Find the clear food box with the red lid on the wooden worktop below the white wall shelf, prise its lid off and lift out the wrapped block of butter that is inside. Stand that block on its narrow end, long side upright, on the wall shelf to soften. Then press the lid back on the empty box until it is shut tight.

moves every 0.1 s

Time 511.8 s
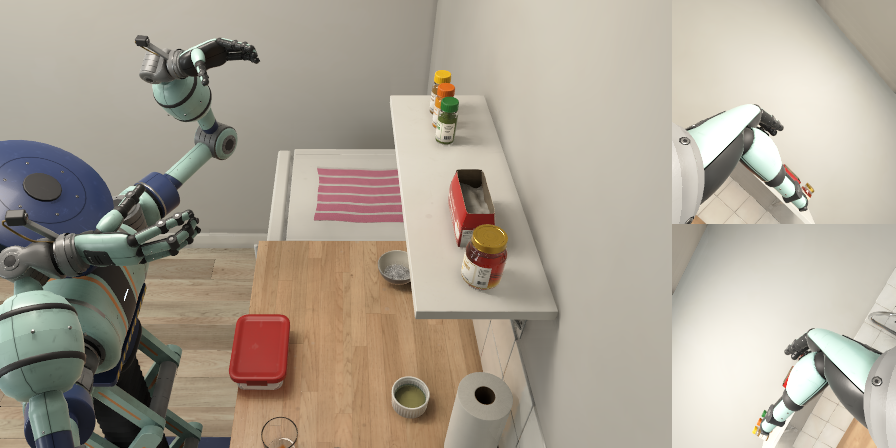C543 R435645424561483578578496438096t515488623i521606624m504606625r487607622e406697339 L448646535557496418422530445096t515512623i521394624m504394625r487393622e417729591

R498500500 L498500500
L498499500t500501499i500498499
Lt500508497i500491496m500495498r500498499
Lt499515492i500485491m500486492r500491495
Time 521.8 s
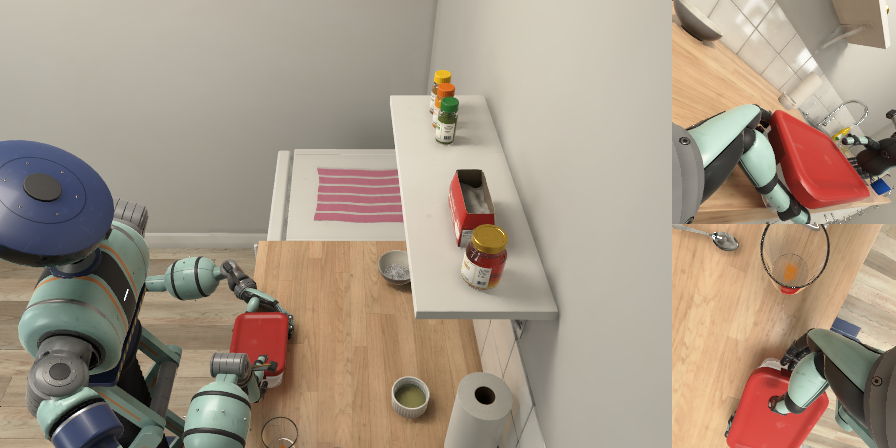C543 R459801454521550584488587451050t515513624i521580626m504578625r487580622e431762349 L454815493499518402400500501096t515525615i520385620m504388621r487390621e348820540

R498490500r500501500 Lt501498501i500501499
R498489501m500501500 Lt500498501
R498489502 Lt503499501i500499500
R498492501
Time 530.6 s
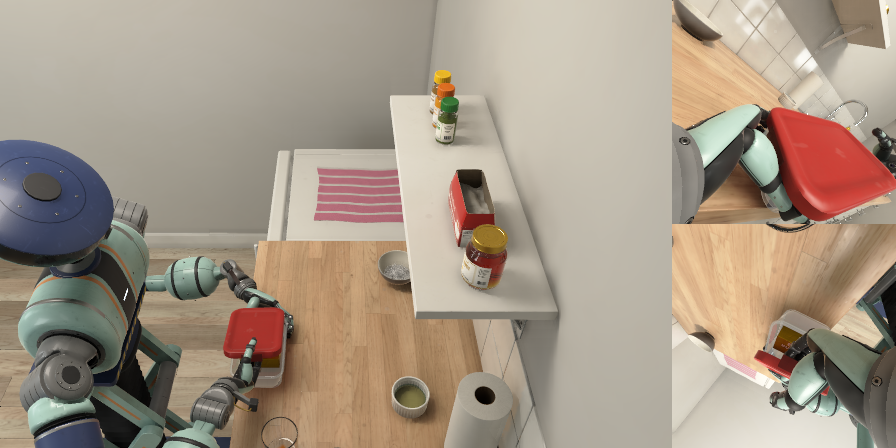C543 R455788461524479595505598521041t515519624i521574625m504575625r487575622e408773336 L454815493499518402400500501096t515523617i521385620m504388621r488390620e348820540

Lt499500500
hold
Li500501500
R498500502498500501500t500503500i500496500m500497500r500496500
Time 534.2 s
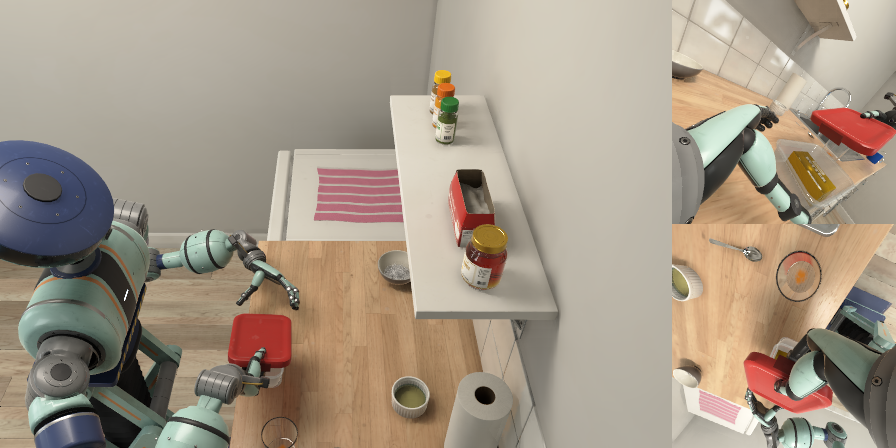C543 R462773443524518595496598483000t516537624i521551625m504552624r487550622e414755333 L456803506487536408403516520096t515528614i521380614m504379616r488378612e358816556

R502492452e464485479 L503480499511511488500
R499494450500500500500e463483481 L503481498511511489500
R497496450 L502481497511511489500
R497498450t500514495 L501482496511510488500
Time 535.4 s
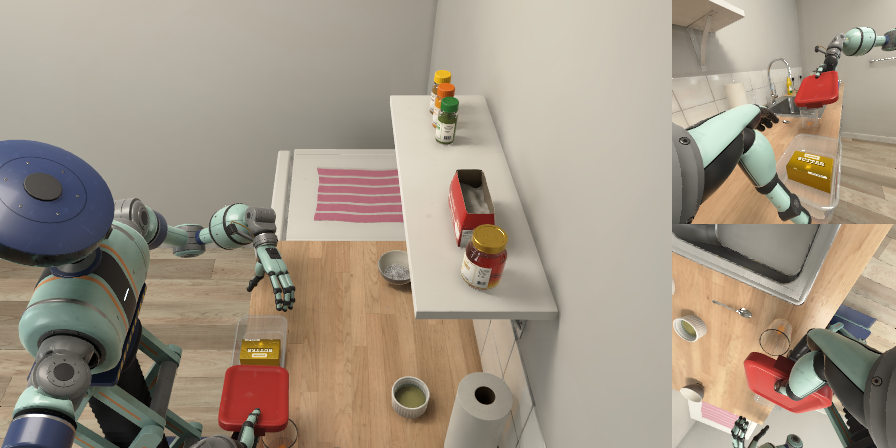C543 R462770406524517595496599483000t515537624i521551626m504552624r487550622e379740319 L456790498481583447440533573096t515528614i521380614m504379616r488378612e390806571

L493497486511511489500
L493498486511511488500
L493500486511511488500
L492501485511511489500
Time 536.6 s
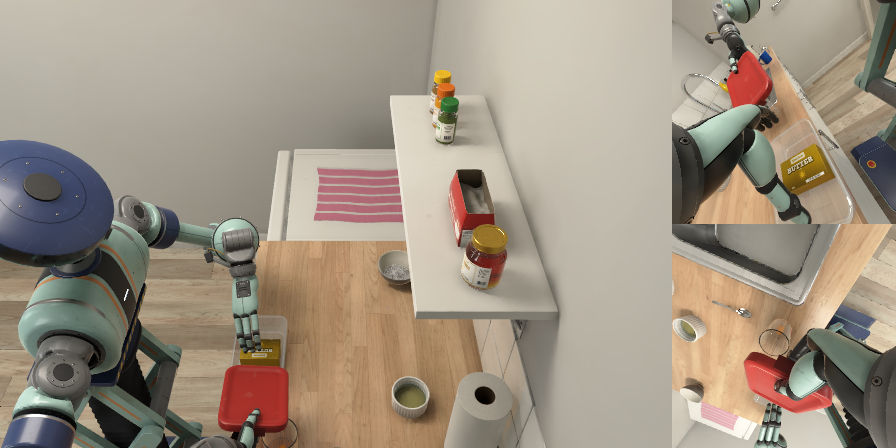C543 R462770406524517595496598483000t515537624i521551626m504552624r487550622e379740319 L448794479515599497495504600096t515528614i521380614m504379616r488378612e417797563

L493502490506506493500
hold
L498499500
L498499500500500500500
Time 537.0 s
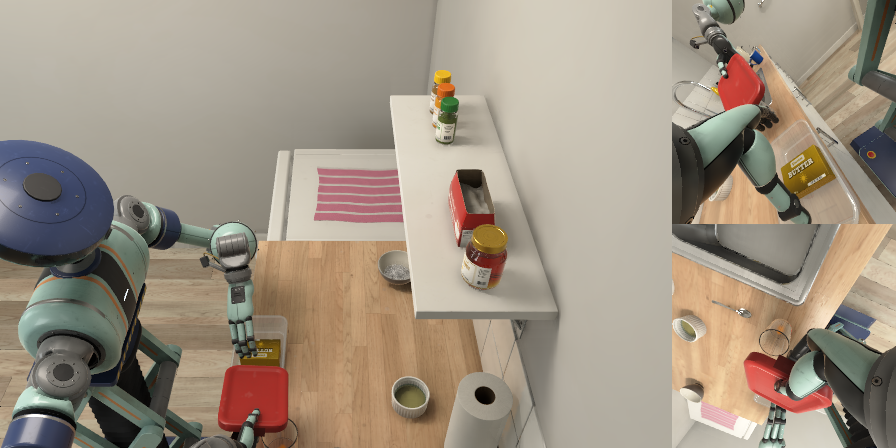C543 R462770406524517595496598483000t515537624i521551626m504552624r487550622e379740319 L447794477519598500499500600096t515528614i521380614m504379616r488378612e420797560

hold
hold
hold
Rt499513496m501498499
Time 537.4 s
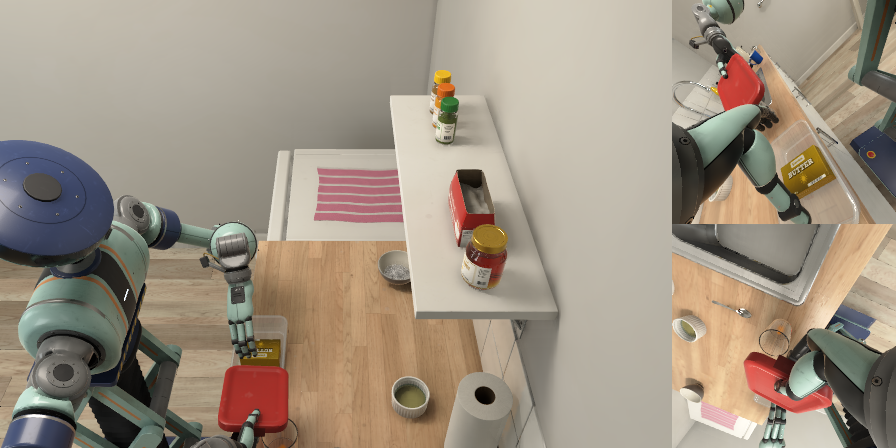C543 R462770406524517595496598483000t515537624i521551626m504552624r487550622e379740319 L447794477519598500499500600096t515528614i521380614m504379616r488378612e420797560

R499499499 L498499500
R499499499
hold
hold
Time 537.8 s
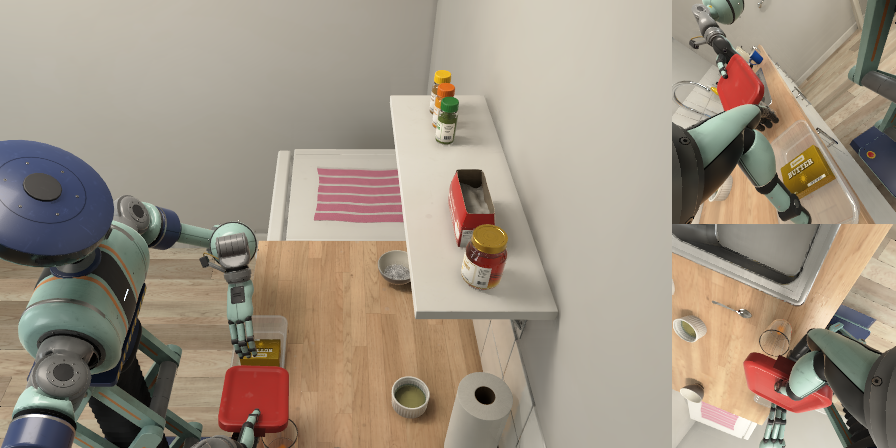C543 R462770406524517595496598483000t515537624i521551625m505552624r487550622e379740319 L447794477519598500499500600096t515528614i521380614m504379616r488378612e420797560

L501509500500501500500t500496502i500501501m500503502r500503503e495506498
L504520501t500492504i500505504m500506505r500507505
L505525501500501500500t500489506i500508506m500509507r500510507
L505525501500501500500t500490506i500511507m500511507r500511506
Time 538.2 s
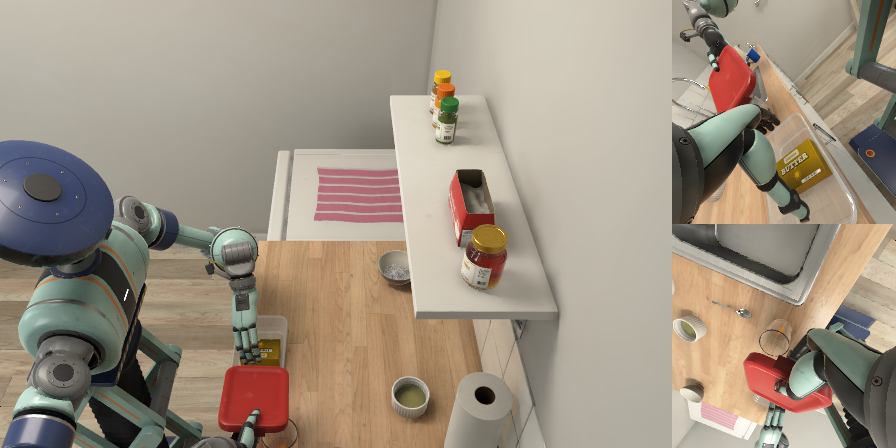C543 R462770406524517595496598483000t515537624i521551625m505552624r487550622e379741319 L449802477519598500500500600096t515519619i521385619m504386622r488386618e415800561

L505524501i500511507m500512505r500511505
L504523501500501500500t500496502i500511505m500512502r500511502
L503520501t500496502i500511503m500510501r500510501
L502517500t500494502i500509501m500503500r500505500
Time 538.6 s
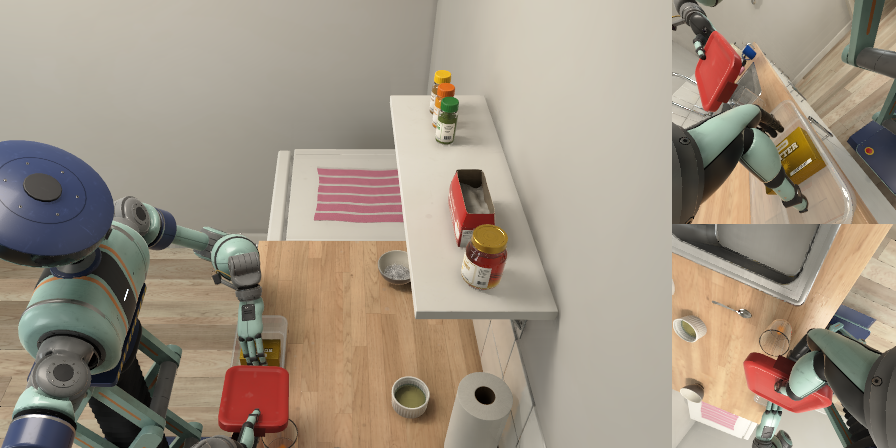C543 R462770406524517595496598483000t515537624i521551625m505552624r487550622e379741319 L451812478519598500502500600096t515513623i521400625m504400625r488400621e410802563

L502515500t500492502m500503500r500503500
L502514500t500496501i500503501m500503500
L500508500t500481504i500510502m500508501
Lt500497500i500499500m500501500
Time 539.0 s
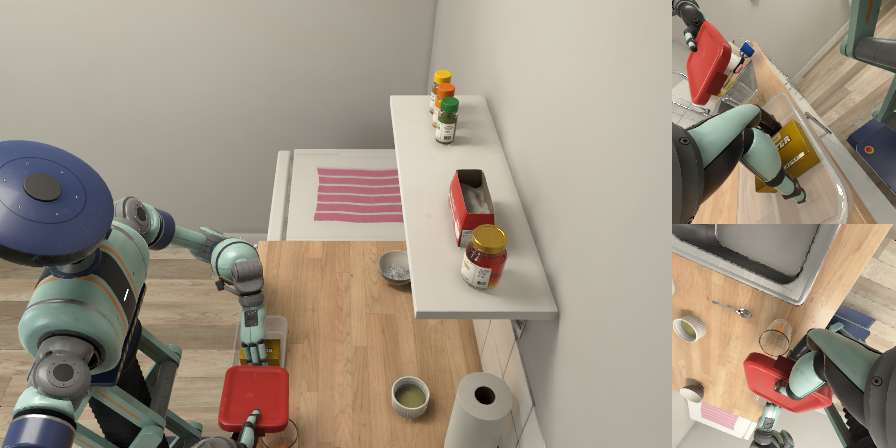C543 R462770406524517595496598483000t515537624i521551625m505552624r487550622e379741319 L452817478519598499501500600079t515501626i521408626m504405625r488401621e407804564

hold
Rt500514495i500493497m500497498r501497499
Lt500504499i500501500m500502500r500502500
Lt500498500i500506500m500506500r500506500
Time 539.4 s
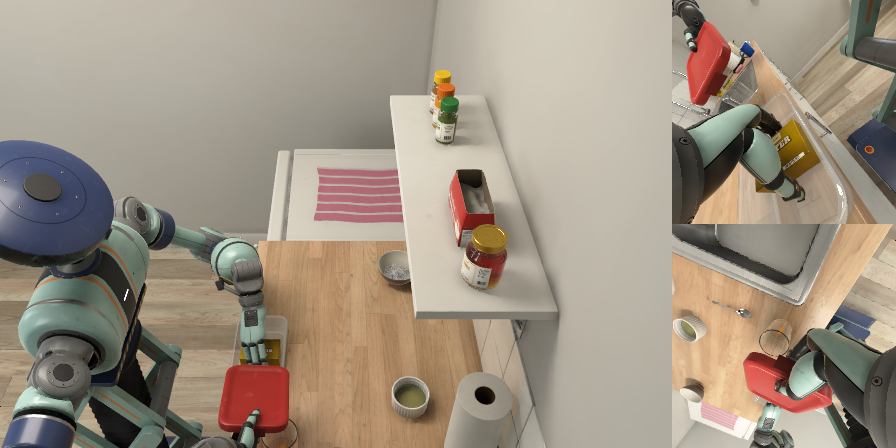C543 R462770406524517595496598483000t515537624i522551625m504551624r487551622e379741319 L452817478519598499501500600085t515504624i521404625m504404625r488402621e407804564

Lt500495500
Li500505500m500505500r500506500
Lt500496500i500505500m500505500r500506500
Lt500495500i500505500m500505500r500506500
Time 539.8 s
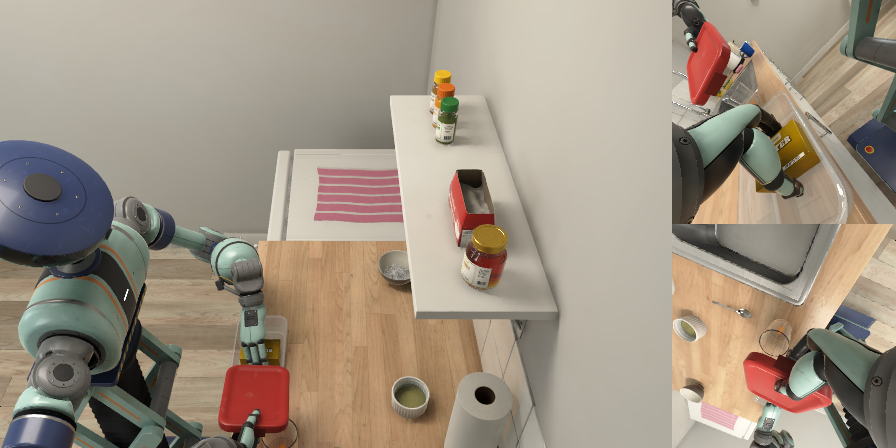C543 R462770406524517595496598483000t515537624i522551625m504551624r487551622e379741319 L452817478519598499501500600073t515499624i521410625m504410625r488409621e407803564

Lt500495500i500505500m500505500r500506500
Li500505500m500505500r500505500
Lt500496500i500505500m500505500r500505500
Lt500496500i500505500m500505500r500505500
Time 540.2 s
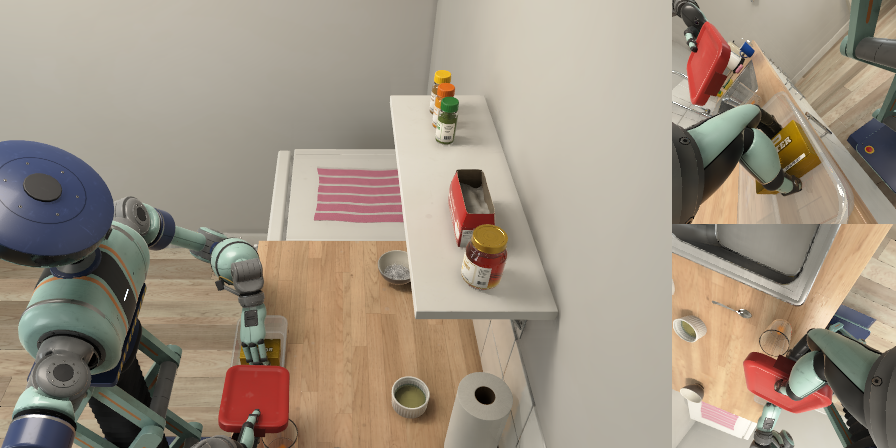C543 R462770406524517595496598483000t515537624i522551625m504551624r487551622e379741319 L452817478519598499501500600061t515493624i521417625m504417625r488417621e407804564

Lt500495500i500505500m500505500r500505500
Lt500499500i501500500m500500501r500505500
Lt501482498i500509499m500504499r500502500
Rt501514496m500498499r501496498 Lt502464493i500519497m500509498r500504500
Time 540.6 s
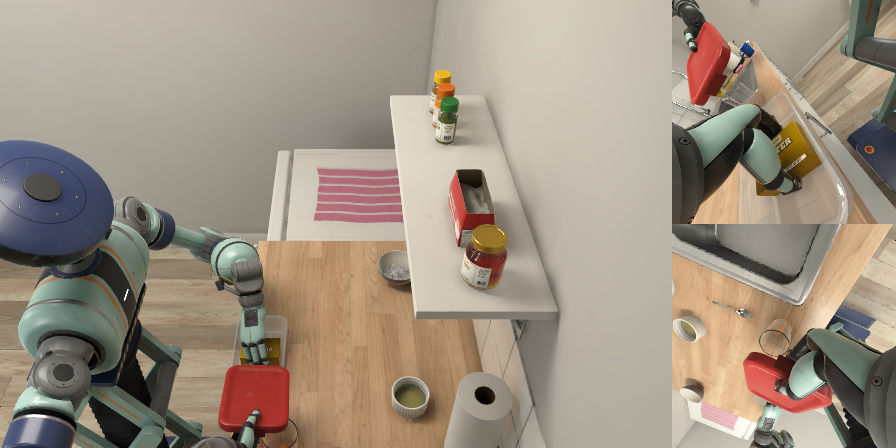C543 R462770406524517595496598483000t515537624i522551625m504551624r487551622e379741319 L452817478519598499502500600057t516491624i521419625m504418625r488419622e407804564

Lt503452487i499526495m500514497r500506499
Lr500507499
Lt503452485i499529493m501517496
hold
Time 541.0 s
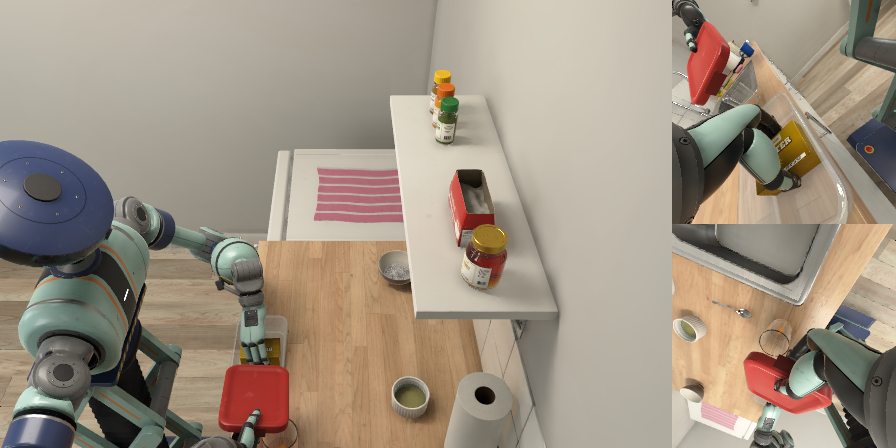C543 R462770406524517595496598483000t516537624i522551625m504552624r487550622e379741319 L452817478519598500502500600055t516489624i520419625m504419625r487419621e407803564

L499498500r501507499
L498486500
L498473500
L498465499e523491490
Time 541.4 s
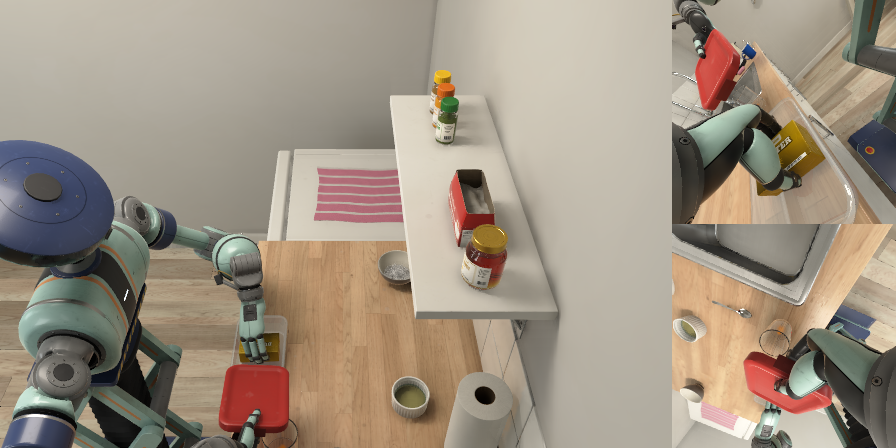C543 R462770406524517595496598483000t516537624i522551625m504552624r487550622e379741319 L452810478519598500501500600055t516489624i520419625m504419625r488419621e410802563

L499464499e524490489
L498465500e524488490
L498467500e523488491
L498479500
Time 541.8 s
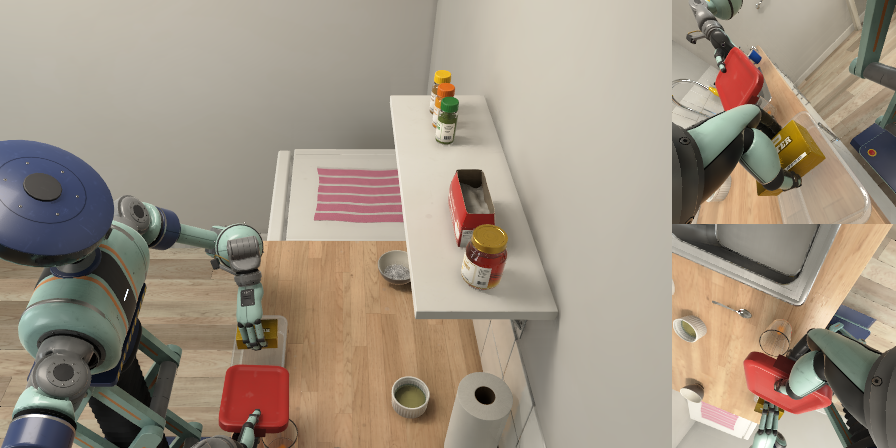C543 R462770406524517595496598483000t516537624i522551625m504552624r487550622e379740319 L452796478519598499501500600055t517489624i520419625m504419625r488419621e419798560

Lt501452485
hold
hold
hold
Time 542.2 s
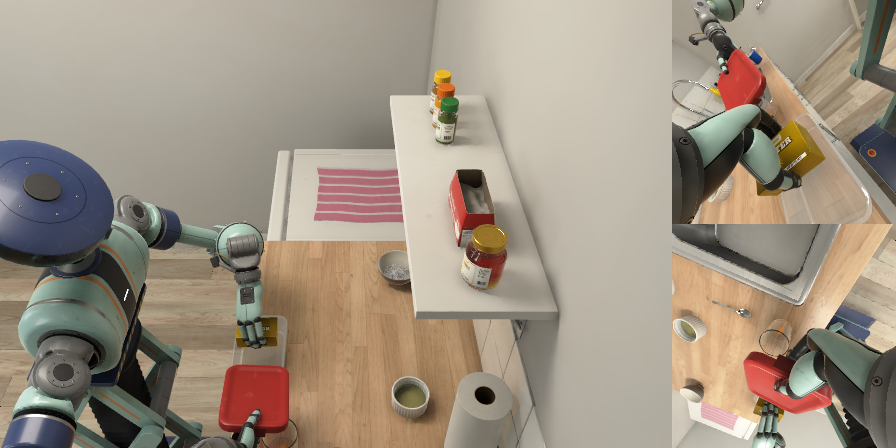C543 R462770406524517595496598483000t516537624i522551625m504552624r487550622e379741319 L452795478519598500502500600055t516489625i520419625m504419625r488419621e420797560

L506483507495495502500
L513467514490490505500
L516460518488488506500
L516460518487487506500
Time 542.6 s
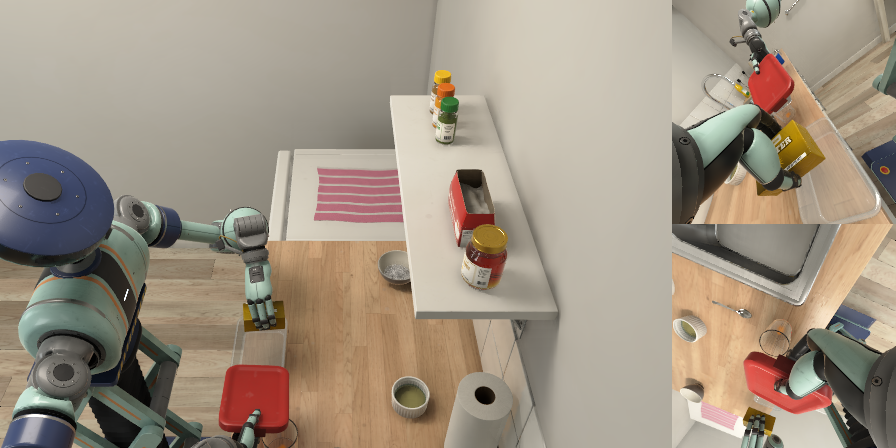C543 R462770406524517595496598483000t516537624i522551625m504552624r487550622e379740319 L458783483513598488487514598055t516489625i520419625m504419625r488419621e421794563

L516460518487487506500
L516460517488487506500t500452485e508492501
L515460517488487506500e508493499
L515460517487488506500
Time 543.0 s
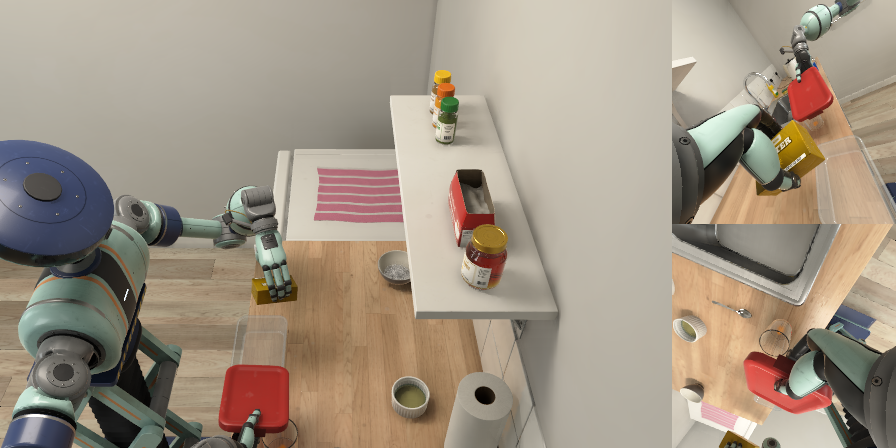C543 R462770406524517595496598483000t516537624i522551625m504552624r487550622e379740319 L465766490508596472467529590055t515490624i520419625m504419625r488419621e422790565

L515461518487488506500
L515461518488487506500
L515461517488487506500
L515461517487487506500
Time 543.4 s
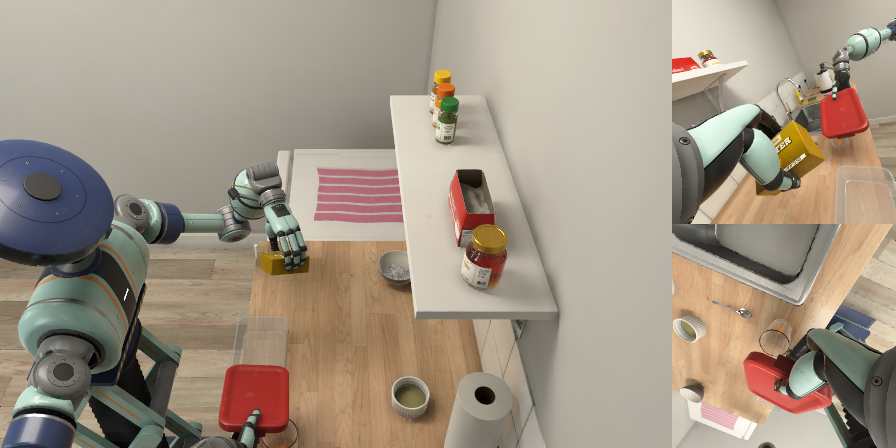C543 R462770406524517595496598483000t516537624i522551625m504552624r487550622e379740319 L472750497506589456448541575055t515490624i520419625m504419625r488419621e425785567

L515461517487488506500
L514461518488488506500e512488497
L514462518488487506500e512488497
L514461517487487506500e512487497
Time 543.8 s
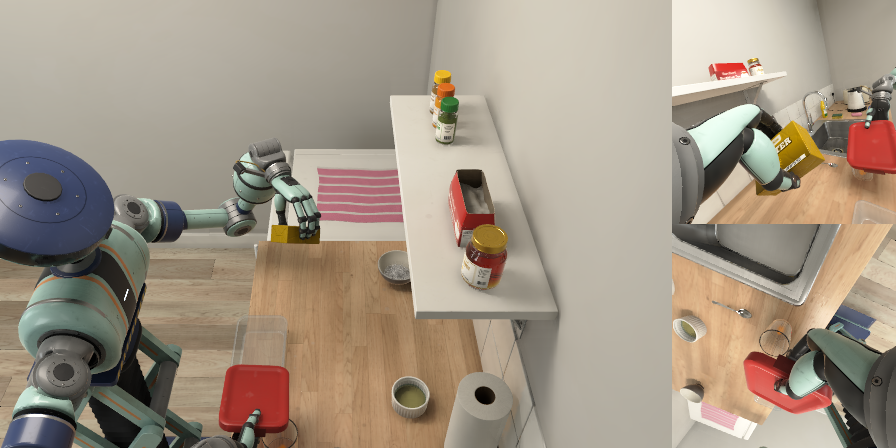C543 R462770406524517595496598483000t516537624i522551625m504552624r487550622e379740319 L480734504508581441431547556055t514490624i520419625m504419625r488419621e429779568

Rt501514495 L514462517488487505500
L514461517488487505500
L514461517487487506500
L513462517487488506500
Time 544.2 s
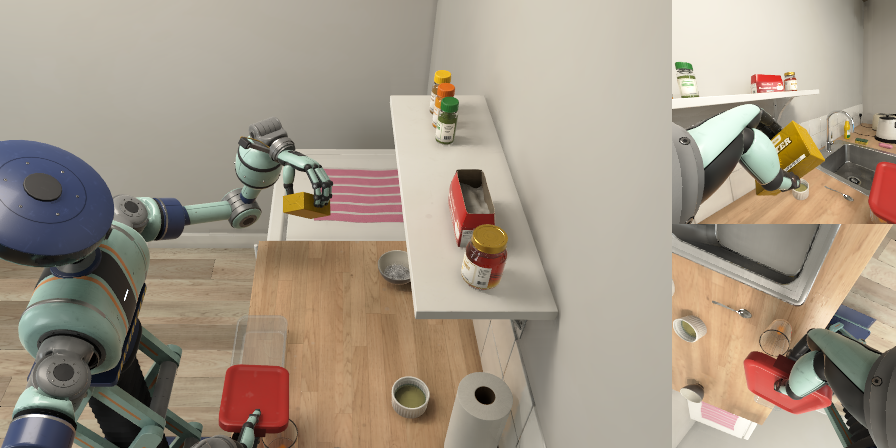C543 R462770406524517595496598483000t516538624i522551625m504552624r487550622e379741319 L487718510513569429419548533055t514490624i520419625m504419625r488419621e432772569

L513462517488488506500
L513461517487487506500
L513462516487487505500
L513462516488487505500
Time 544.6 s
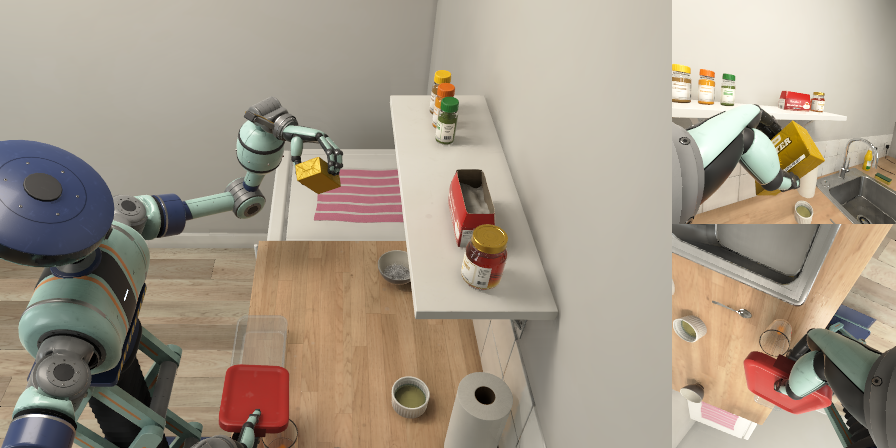C543 R462770406524517595496598483000t516538624i522551625m504552624r487550622e379741319 L493703517520558422412545511055t514490624i520419625m504419625r488419621e436763570

L513462516488487506500e513477492
L513462516487487506500
L513463514487488505500t504452485i501528494m500516497
L513465513487488505500
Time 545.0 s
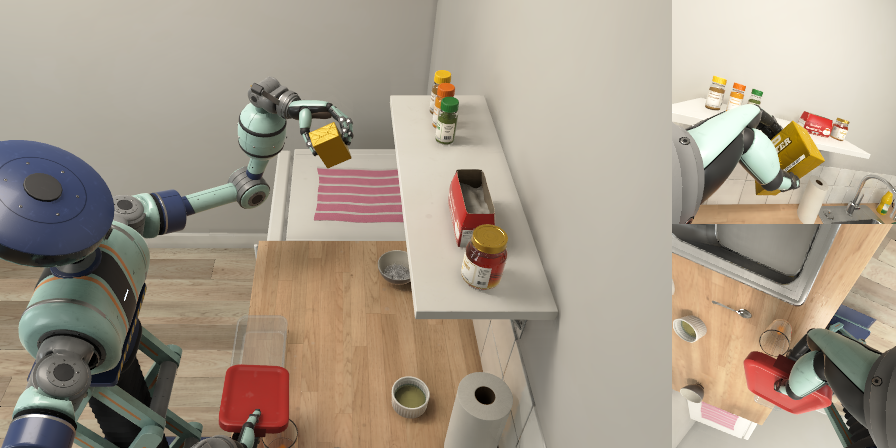C543 R462770406524517595496598483000t516538624i522551625m504552624r487550622e379741319 L501685524532544416408536484055t514490624i521420625m504419625r488419621e439753569

L514467511487487506500
L516471508488487506500
L517475503488487506500
L519478500488488505500
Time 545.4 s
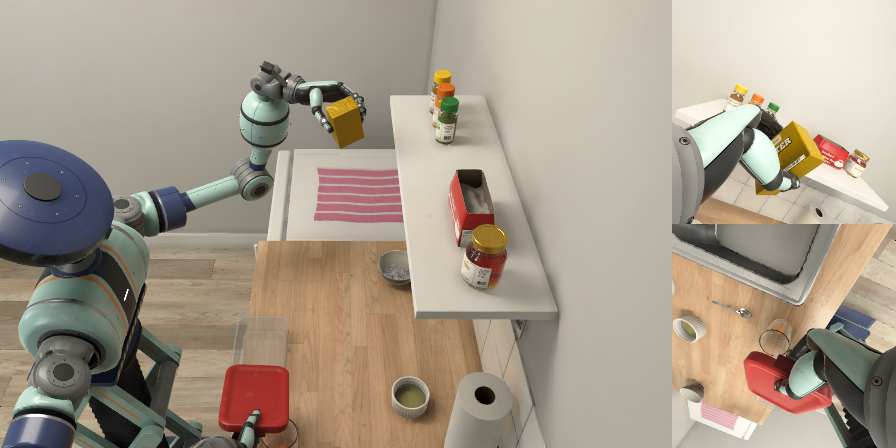C543 R462770406524517595496598483000t516538624i522551625m504552624r487550622e379741319 L509674527544533417411522461055t514490624i521420625m504419626r488419621e443743566

L525481495490490504500
L530484491492492504500
L532489486493493503500
L532495482494494502500
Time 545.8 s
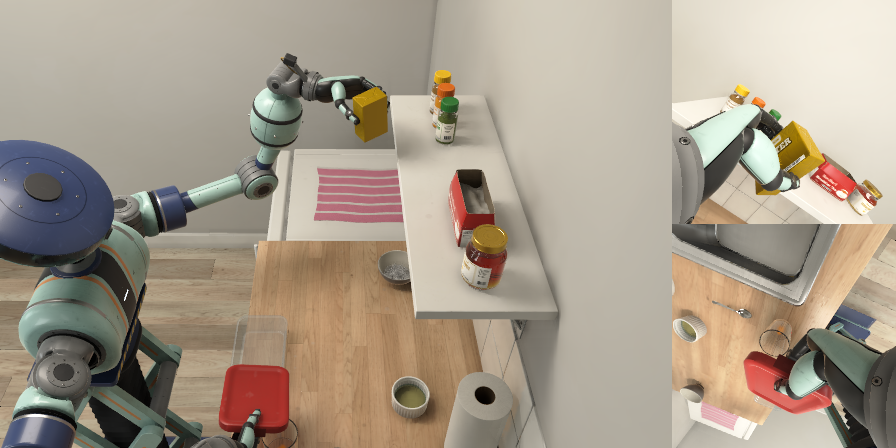C543 R462770406524517595496598483000t516538624i522551625m504552624r487550622e379741319 L524668523552526419415512449055t514490624i522420625m504419626r488419621e447736559

L532500478494494502500t505452485
L531503477495494502500
L530504477495494502500
L529504477495495502500
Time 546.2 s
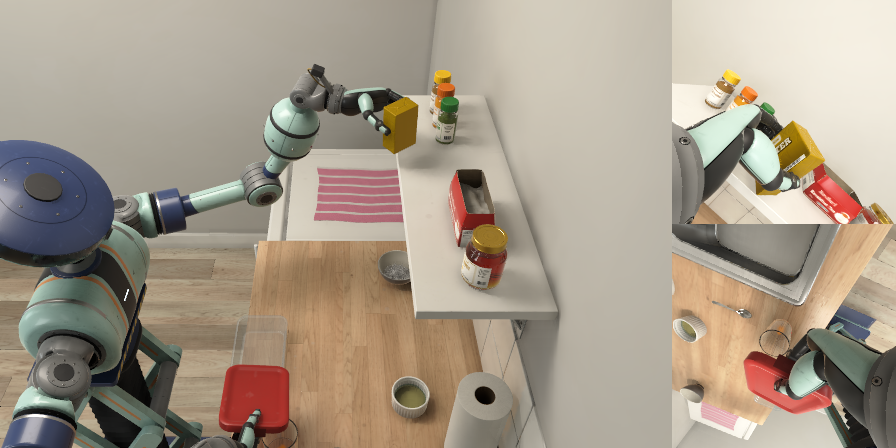C543 R462770406524517595496598483000t516538624i522551625m504552624r487550622e379741319 L538670514558522422419505441055t514490624i522420625m504419626r488419621e451734549

L528504476495495502500
L525504477495496502500
L520504479
L514504482499499500500t506452485i499528494
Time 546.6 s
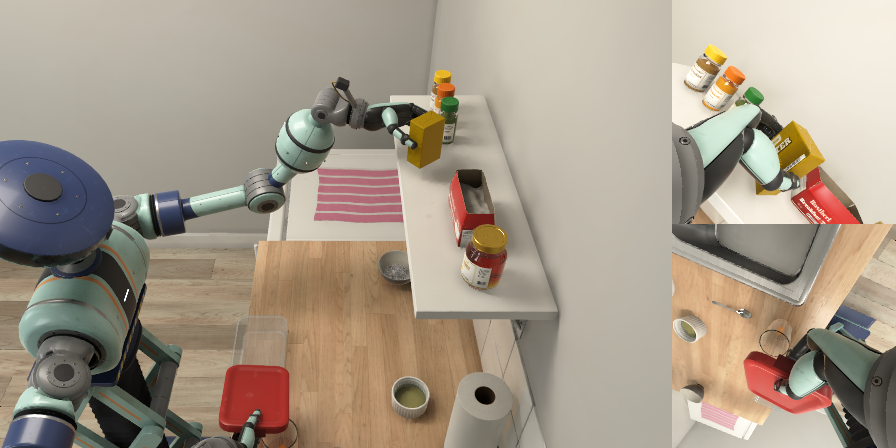C543 R462770406524517595496598483000t516538624i522551625m504552624r487550622e379741319 L549672505561519423422500438055t514490624i522420625m504419626r488419621e454732539

L506502490
hold
hold
hold
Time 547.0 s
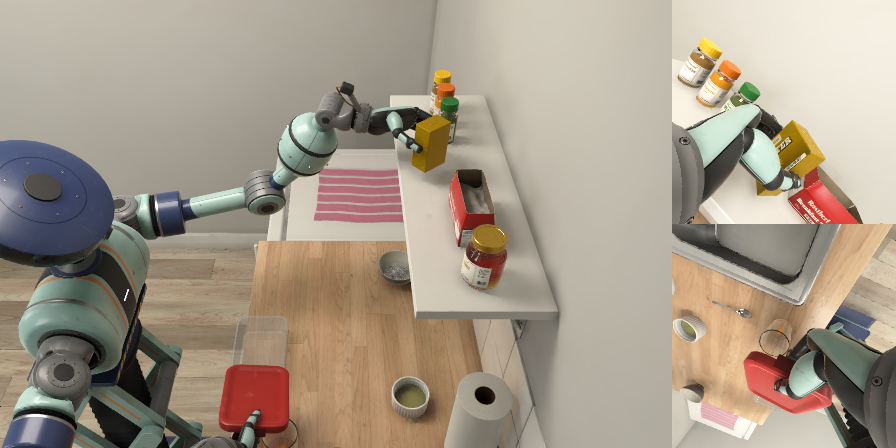C543 R462770406524517595496598483000t516538624i522551625m504552624r487550622e379741319 L551673503561519423422500438055t516490625i521419625m504419626r488419621e454731537

hold
hold
hold
L496498500
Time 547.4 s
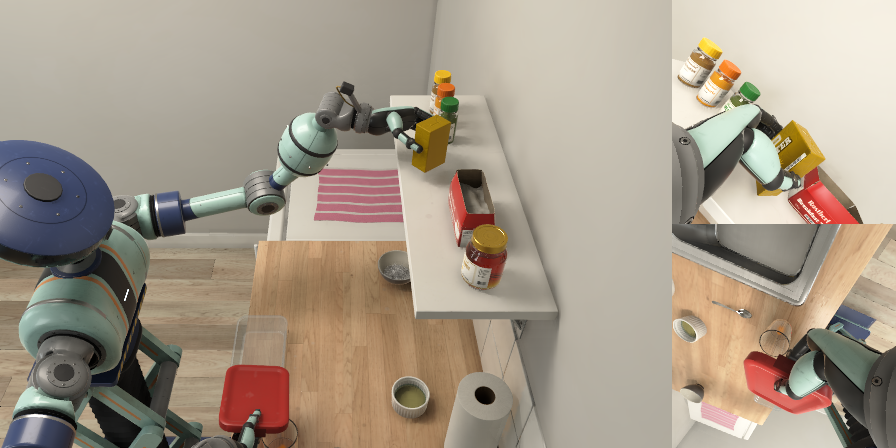C543 R462770406524517595496598483000t516538624i522551625m504552624r487550622e379741319 L551673503561519423422500437055t516490625i521419625m504419626r488419621e454731537

hold
hold
hold
L497504500
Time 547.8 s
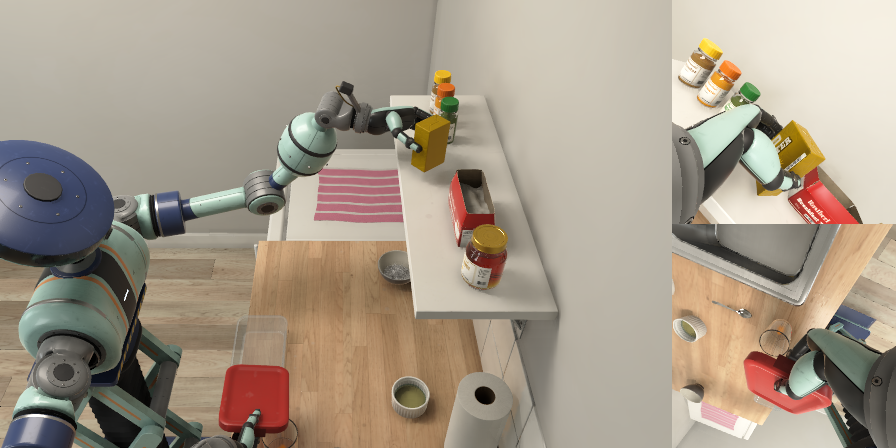C543 R462770406524517595496598483000t516538624i522551625m504552624r487550622e379741319 L551672503561519423422500437055t516490625i521419625m504419626r488419621e454731537

L497509500501500499500
L497512500
L497509500
L497508500
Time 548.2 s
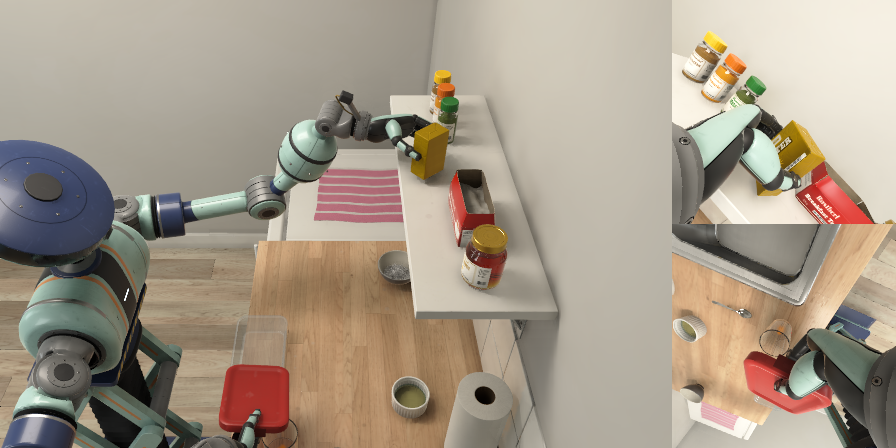C543 R462770406524517595496598483000t516538624i522551625m504552624r487550622e379741319 L551678503562519424422501437055t516490625i521419625m504419626r488419621e454736538

L497505500
L497503500
hold
hold
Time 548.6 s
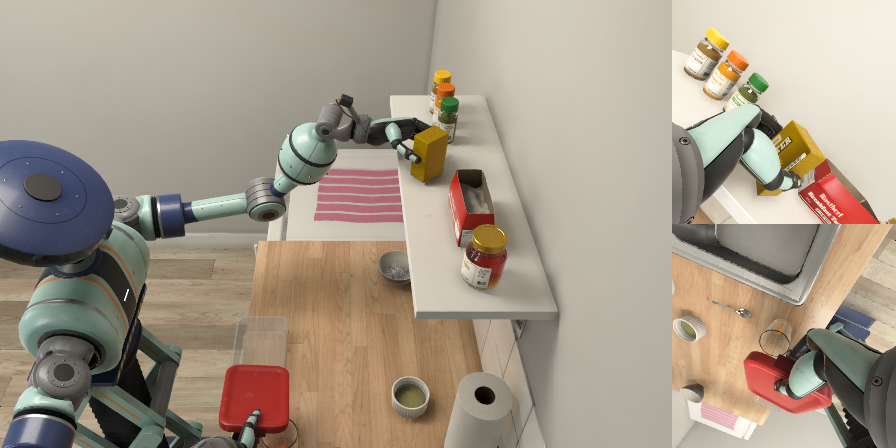C543 R462770406524517595496598483000t516538624i522551625m504552624r487550622e379741319 L551679503562519424422501437055t516490625i521419625m504419626r488419621e454738539

L497501500
L497503500
L497503500
Lt503452484
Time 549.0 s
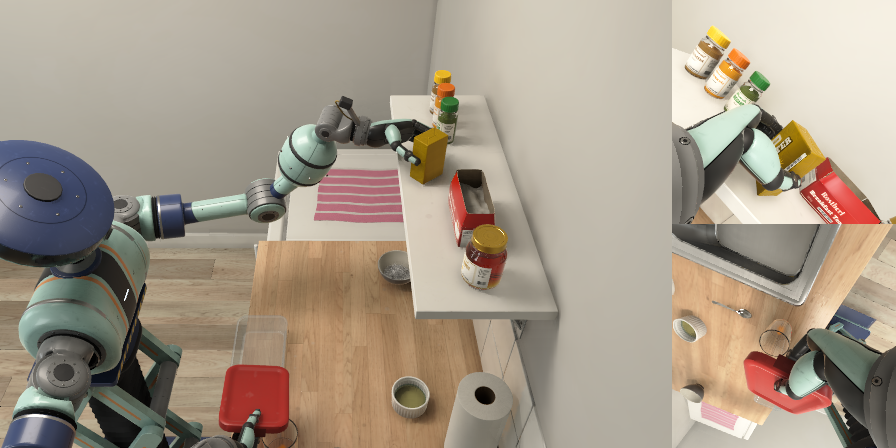C543 R462770406524517595496598483000t516538624i522551625m504552624r487550622e379741319 L551680503562519424422501437055t516490625i521419625m504419626r488419621e454739539

hold
hold
L498500500500500500500t501474496i499515498m501508498r500504500
Lt501500500i500501500m500501500r500501500
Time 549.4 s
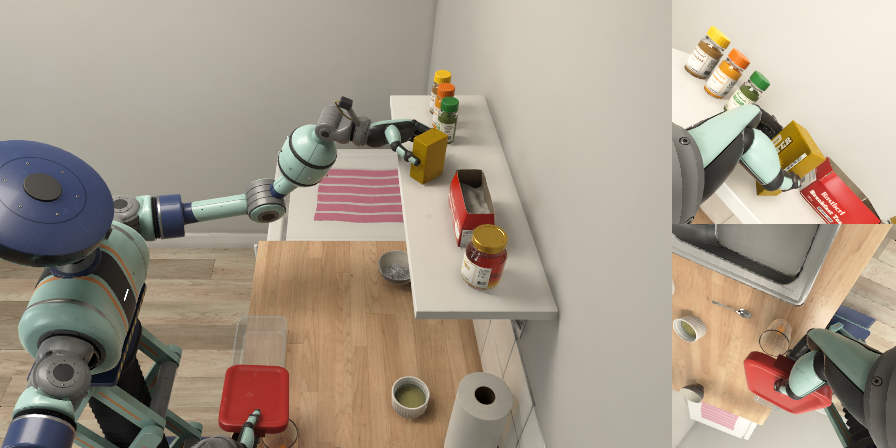C543 R462770406524517595496598483000t516538624i522551625m504552624r487550622e379741319 L551680503562519424422502438056t516490624i521419625m504419626r488419621e454739539

Lt500501500i500499500m500499500r500499500
hold
Lt500499500i500499500m500499500r500498500
Lt500499500i500499500m500498500r500498500
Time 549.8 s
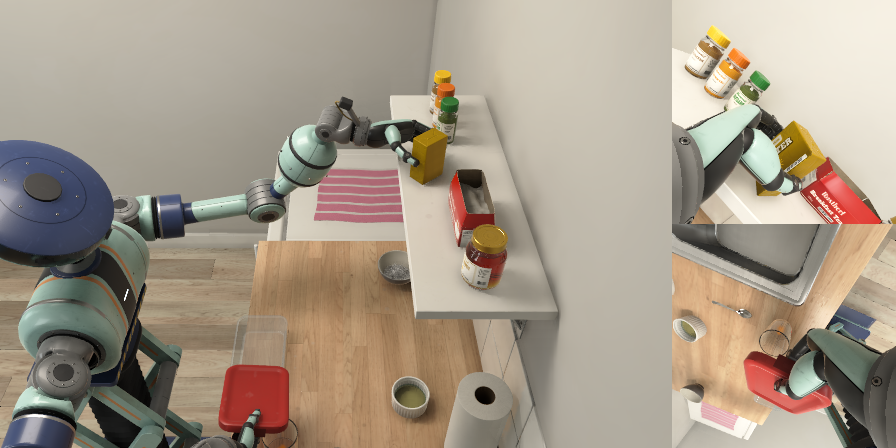C543 R462770406524517595496598483000t516538624i522551625m504552624r487550622e379741319 L551681503562519424422501437060t516493624i521418625m504418626r488418621e454739539

Lt500503500i500495500m500495500r500495500
Lt500506500i500492500m500493500r500492500
Lt500507500i500490500m500491500r500490500
Lt500507500i500489500m500490500r500489500
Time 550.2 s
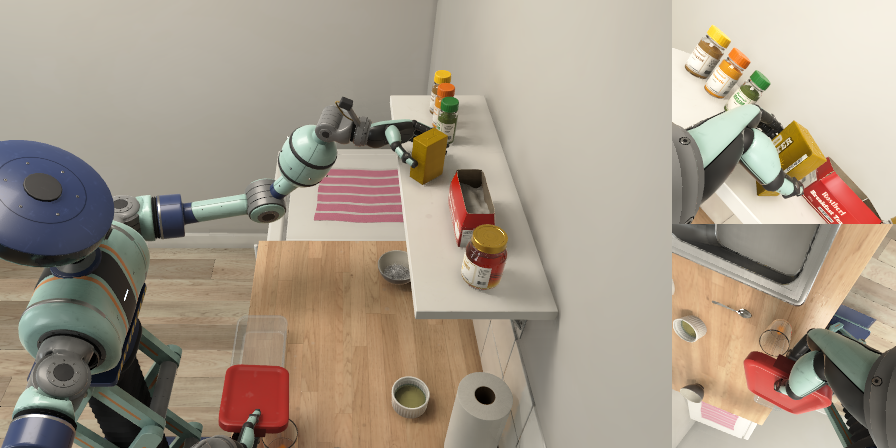C543 R462770406524517595496598483000t516538624i522551625m504552624r487550622e379741319 L551681503562519424422501437075t516499624i522408625m504409626r488408622e454739539

Lt499505500i500491500m500491500r500490500
Li499495500r500495500
Li499500500m500499499r500499500
Lr500502500
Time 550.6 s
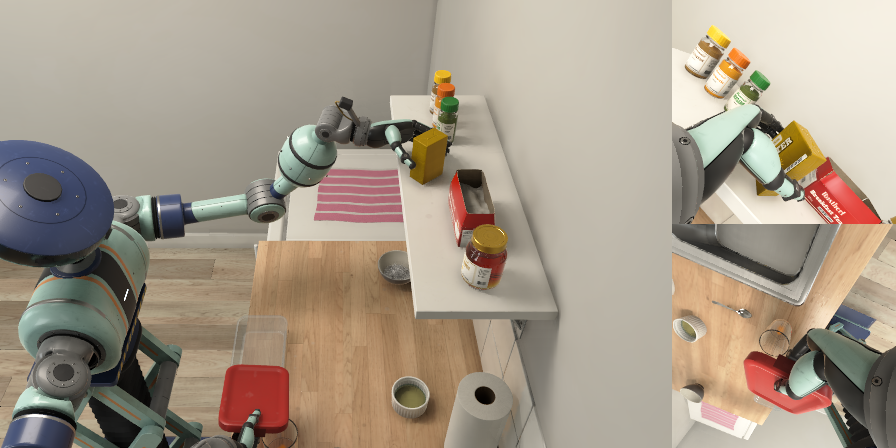C543 R462770406524517595496598483000t516538624i522551625m504552624r487550622e379741319 L551681503562519424422501437085t515503624i521402625m504403625r488402622e454739539

Lt500499500i500502500
hold
L493498505
L486496514
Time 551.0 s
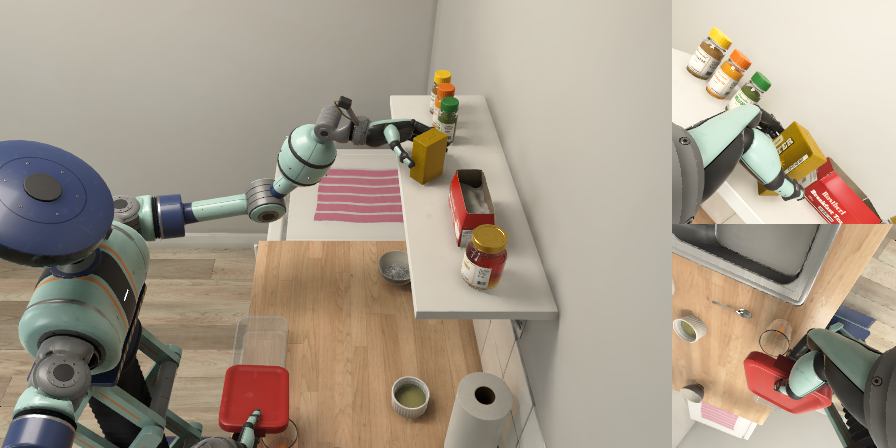C543 R462770406524517595496598483000t516538624i522551625m504552624r487550622e379741319 L550681503562519424422501438083t515502624i521404625m504404625r488403622e454740539

L479495522e496502516
Re514509503 L474495525e495504518
L467495525
L460494524
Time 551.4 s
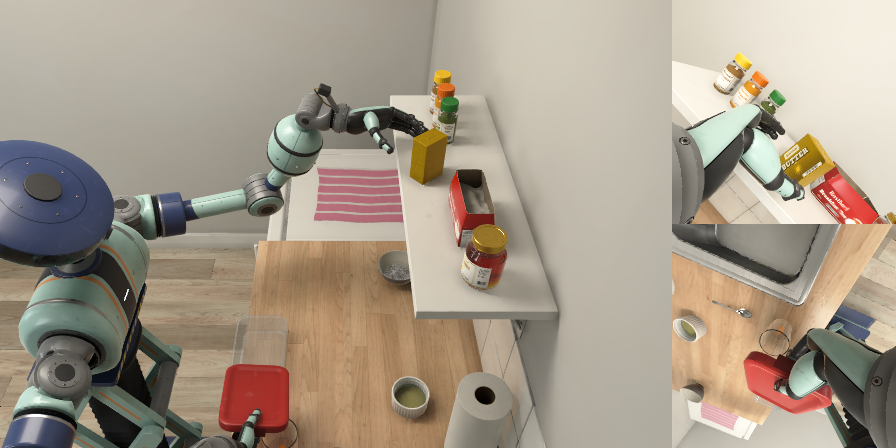C543 R462770406524517595496598483000t516538624i522551625m504552624r487550622e379741319 L538679514562519424422501437083t515502624i521404625m504404625r488403622e451742548

L456496523
L454496522
L453501521502501499500
L453509519504503497500
